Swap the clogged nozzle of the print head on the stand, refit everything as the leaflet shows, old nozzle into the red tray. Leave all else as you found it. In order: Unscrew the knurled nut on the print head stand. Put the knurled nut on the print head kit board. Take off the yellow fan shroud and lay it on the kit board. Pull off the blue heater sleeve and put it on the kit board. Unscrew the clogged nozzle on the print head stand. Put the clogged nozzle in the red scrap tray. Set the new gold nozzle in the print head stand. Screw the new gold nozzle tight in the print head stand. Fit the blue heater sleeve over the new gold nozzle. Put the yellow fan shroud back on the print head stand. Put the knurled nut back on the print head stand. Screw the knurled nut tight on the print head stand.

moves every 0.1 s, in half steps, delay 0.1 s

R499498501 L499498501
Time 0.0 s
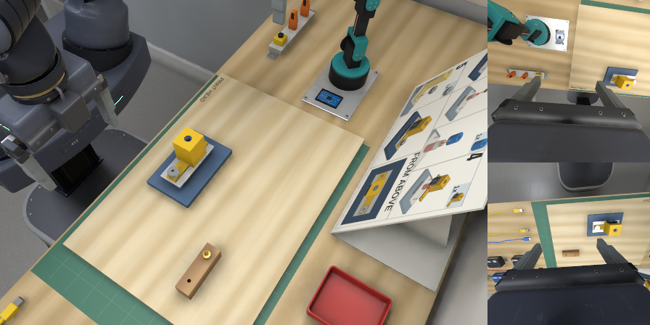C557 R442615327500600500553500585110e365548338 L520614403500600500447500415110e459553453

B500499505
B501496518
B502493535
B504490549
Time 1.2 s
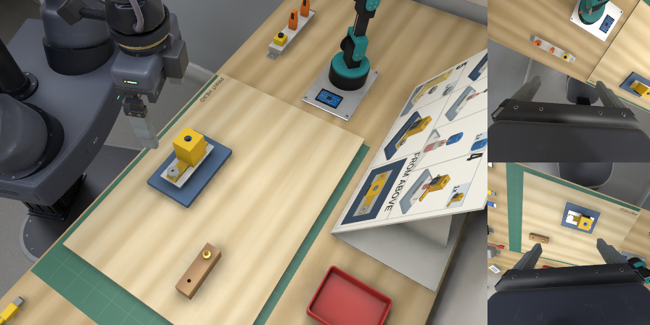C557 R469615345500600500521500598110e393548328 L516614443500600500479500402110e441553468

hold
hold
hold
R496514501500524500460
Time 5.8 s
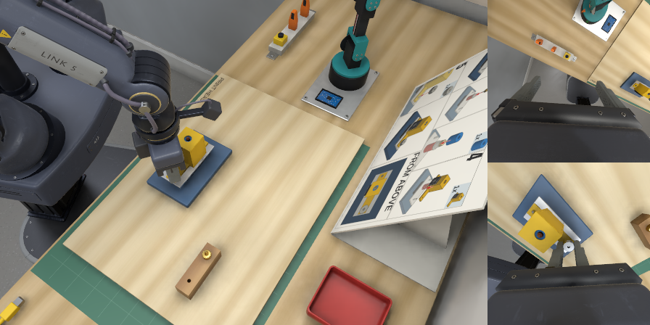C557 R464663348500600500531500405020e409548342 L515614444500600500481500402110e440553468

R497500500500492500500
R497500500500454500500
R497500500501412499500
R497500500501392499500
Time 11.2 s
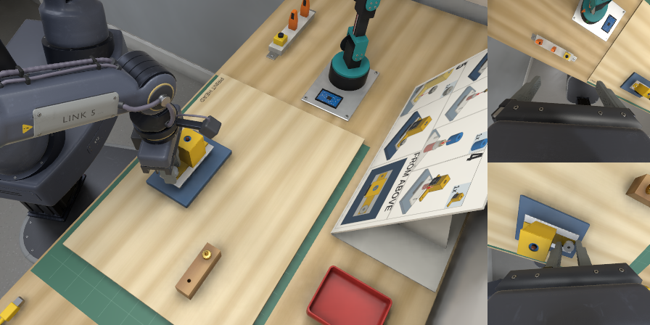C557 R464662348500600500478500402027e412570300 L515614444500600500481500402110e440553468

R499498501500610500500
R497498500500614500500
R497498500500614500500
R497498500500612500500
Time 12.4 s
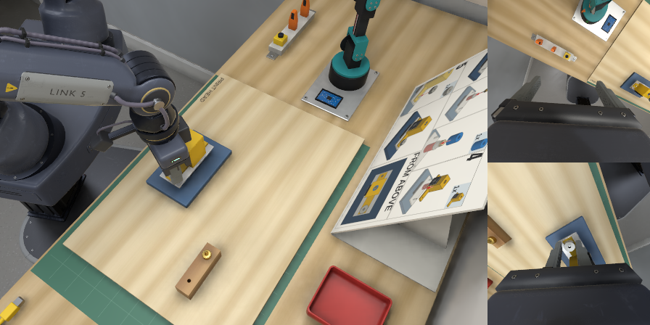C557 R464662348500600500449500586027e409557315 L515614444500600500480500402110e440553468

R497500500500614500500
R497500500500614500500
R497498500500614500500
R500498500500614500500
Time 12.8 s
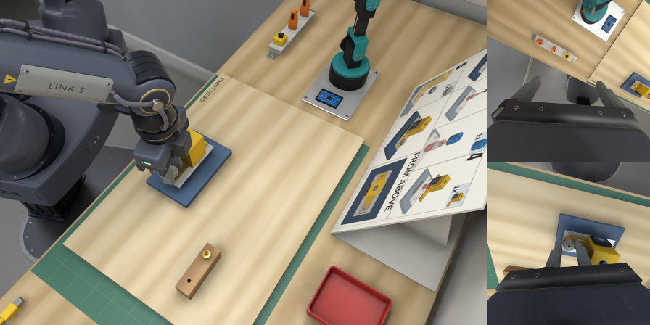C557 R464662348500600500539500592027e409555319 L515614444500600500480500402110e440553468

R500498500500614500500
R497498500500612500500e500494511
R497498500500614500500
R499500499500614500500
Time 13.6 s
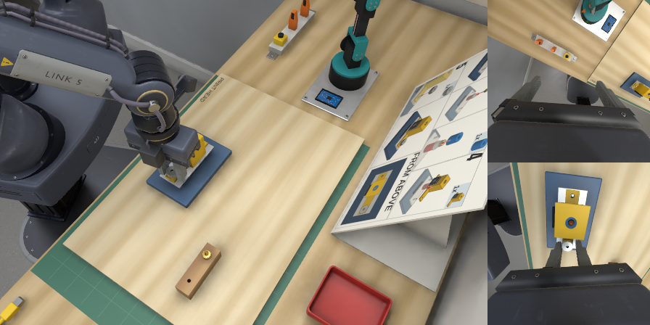C557 R464662347500600500587500451027e409552327 L515614444500600500481500402110e440553468

R497498500500564500500
R499500499500548500500
R500500500500544500500e502496518
R499500501500542500500e501488545
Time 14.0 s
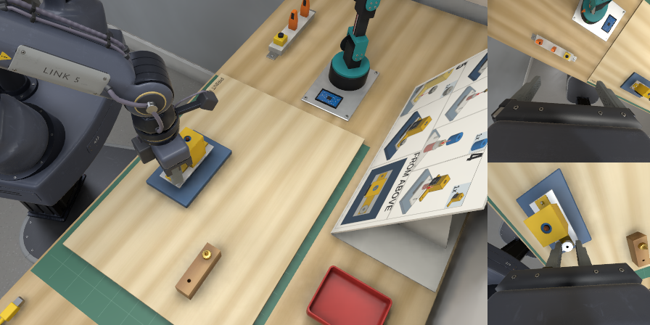C557 R464662347500600500551500414027e409551330 L515614444500600500481500402110e440553468

R500498500499530499500e501488548
R500498500499514499500
hold
hold
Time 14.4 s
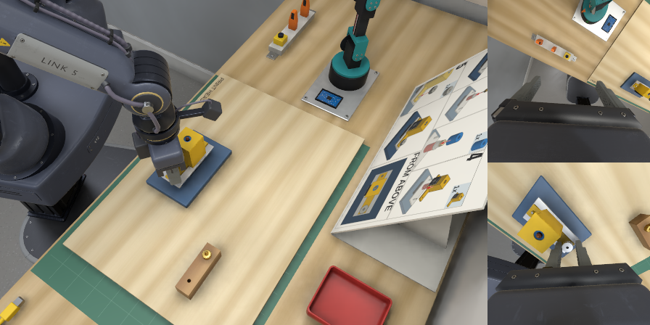C557 R464662347500600500531500405027e409549337 L515614444500600500481500402110e440553468

R496498501500498500473
R494498503
hold
R497500500
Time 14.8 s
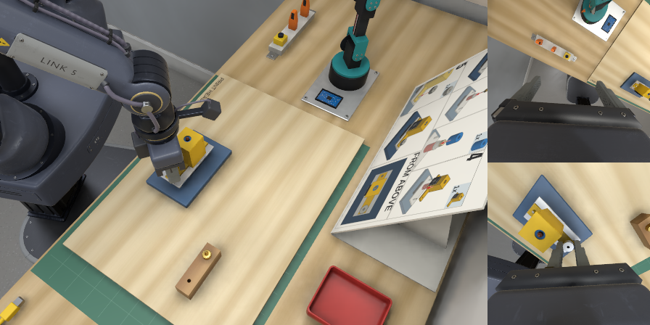C557 R464662348500600500531500405022e409549337 L515614444500600500480500402110e440553468

hold
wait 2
R499500499500492500500
R499500499500454500500e502498507
R497500497500412500500
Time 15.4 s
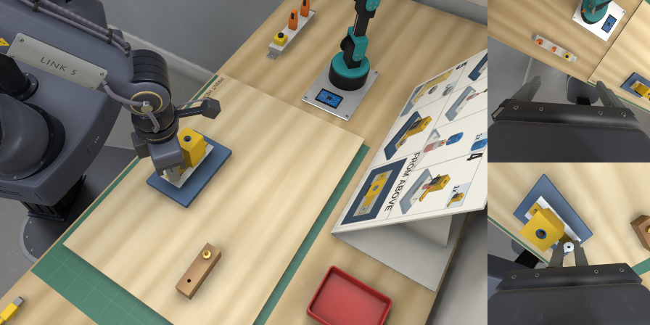C557 R464662348500600500533500406019e409549337 L515614444500600500481500402110e440553468

R497500497500390500500
R497500497500388500500
R497500497500388500500
R499500499500388500500
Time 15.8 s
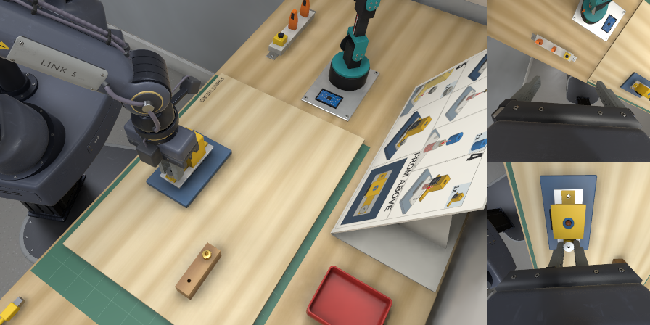C557 R464662348500600500587500451019e409549335 L515614444500600500481500402110e440553468

R499500499500386500500
R499498499500386500500
R499498499500386500500
R499498499500388500500
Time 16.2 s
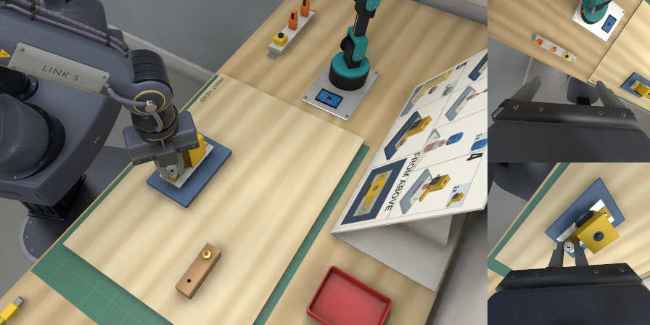C557 R464662348500600500595500532019e409551331 L515614444500600500480500402110e440553468

R499498499500388500500
R499498499500388500500
R499498499500386500500
R499498499500386500500
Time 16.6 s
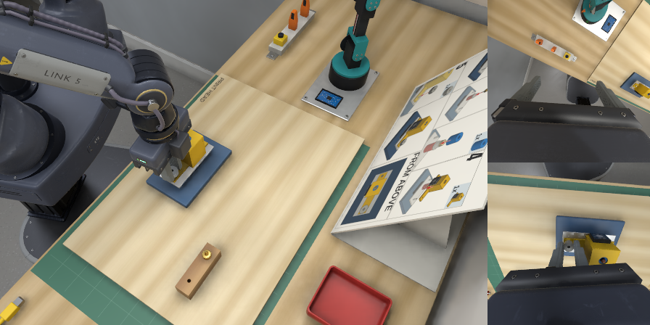C557 R463662348499600500541500591019e409552327 L515614444500600500480500402110e440553468

R499500499500388500500
R499500499500388500500
R499500499500386500500
R497500497500386500500
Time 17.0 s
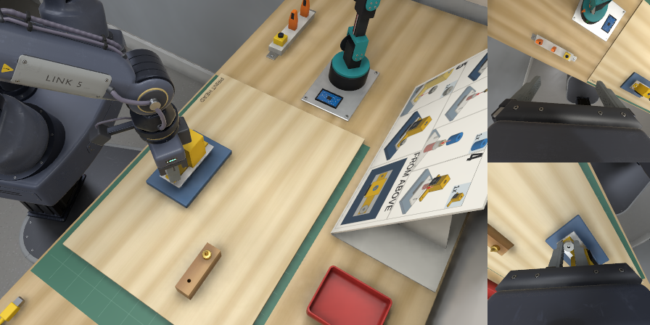C557 R463662348500600500460500592019e409553323 L515614444500600500480500402110e440553468

R497498497500386500500e501512473
R497498497500388500500
R499498499500386500500
R499498499500386500500
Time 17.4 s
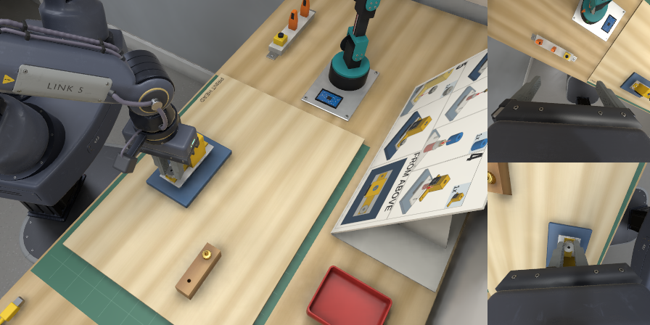C557 R463662348500600500403500522019e409556318 L515614444500600500480500402110e440553468

R497498500500386500500
R497498500500386500500
R497498500500388500500
R497498500500388500500
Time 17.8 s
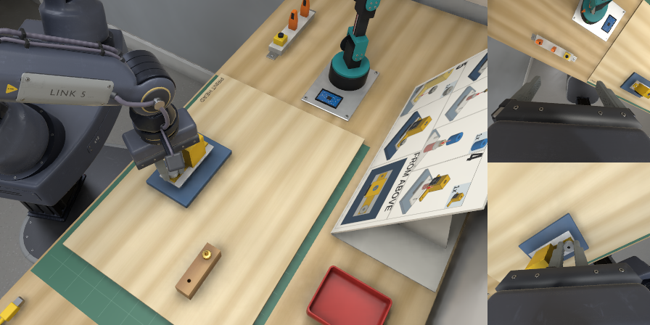C557 R464662348500600500418500443019e409558314 L515614444500600500481500402110e440553468

R497498500500386500500
R497498500500388500500e502520472
R496498499500388500500
R496498499500392500500e504524470
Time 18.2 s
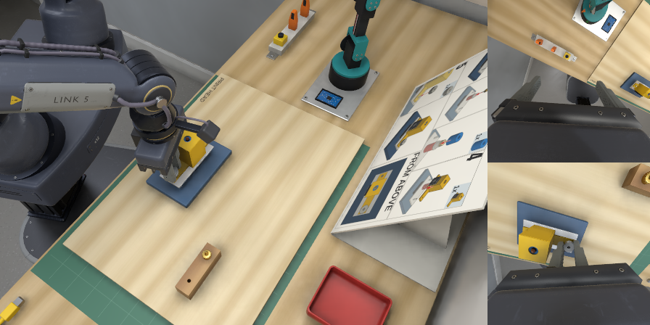C557 R464662348500600500488500401019e410561309 L515614444500600500481500402110e440553468

R496498499500416500500
R496498499500440500500
R496498499500450500500
R494500500499452501500e515550450
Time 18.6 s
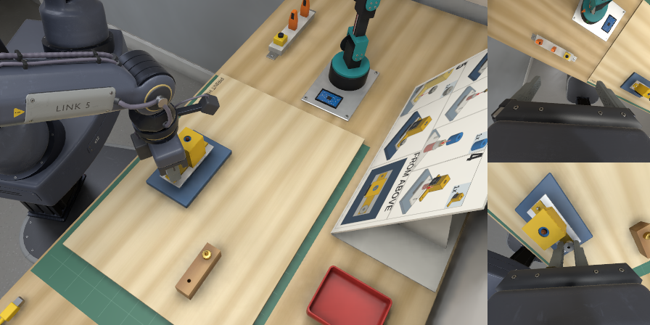C557 R464662348501600500544500410019e410565305 L515614444500600500481500402110e440553468

R496498499499458501500e523594419
R497498497500478500500e516576440
hold
hold
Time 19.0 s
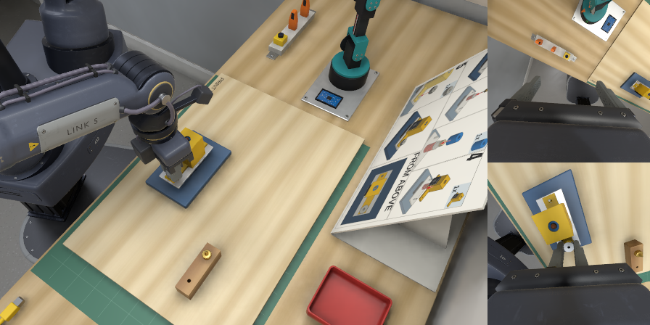C557 R463662348501600500564500424019e413578293 L515614444500600500480500402110e440553468

hold
R499498499500500500514
R499498499500500500508
hold
R499498499499502501500
hold
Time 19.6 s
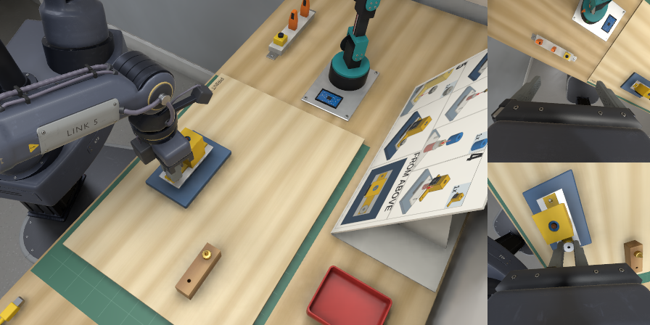C557 R463662348501600500565500424019e413579293 L515614444500600500480500402110e440553468

hold
R497500503500514500500
R499500501500556500500
R499498501500594500500
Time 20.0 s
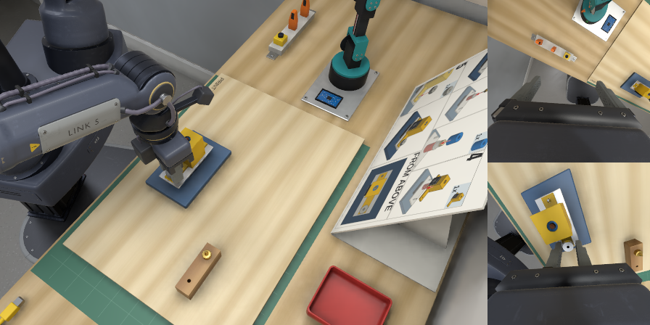C557 R463662348500600500562500421027e413578293 L515614444500600500480500402110e440553468

R499498501500612500500
R497498500500614500500e493470524
R497498500499612499500
R499498501499612499500
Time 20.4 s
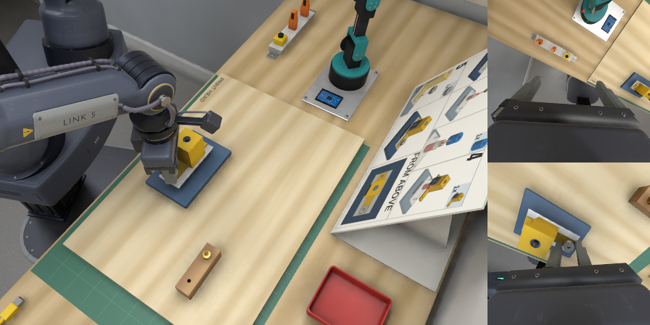C557 R463662348500600500501500400027e412571299 L515614444500600500481500402110e440553468

R499498501500612500500
R499498501500614500500e496480521
R497498500500612500500
R500498500500614500500
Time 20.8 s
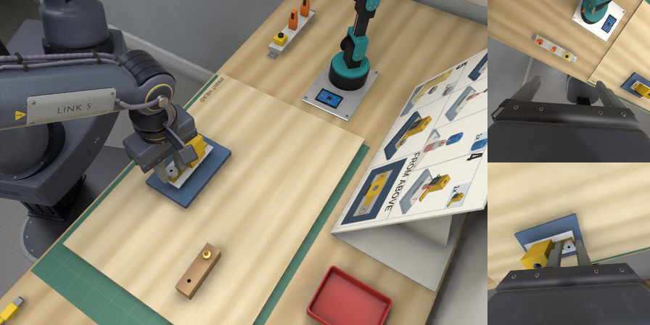C557 R463662348500600500420499439027e410566304 L515614444500600500481500402110e440553468

R499498501500614500500
R497500500499610499500
R497500500499612499500
R497498500500612500500e500488517
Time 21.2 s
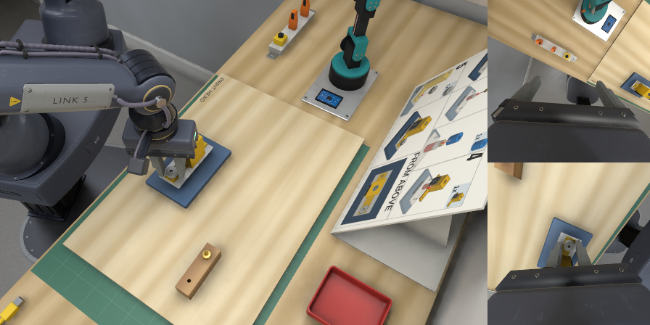C557 R463662348500600500400500509027e409561310 L515614444500600500480500402110e440553468

R500498500500614500500
R499498499500614500500
R497498500500616500500
R497498503500614500500
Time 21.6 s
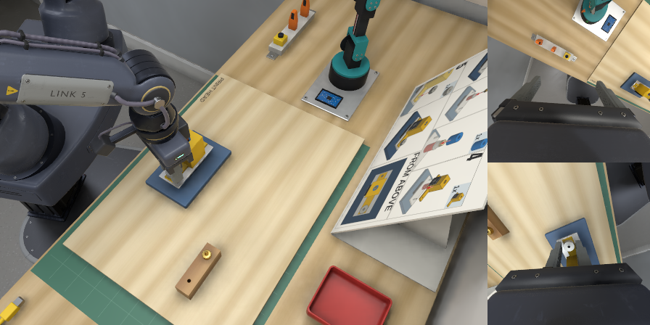C557 R463662348500600500447500585027e409558314 L515614444500600500480500402110e440553468

R499500501500610500500
R499498499500612500500
R497498500500612500500e499492513
R499498501500614500500
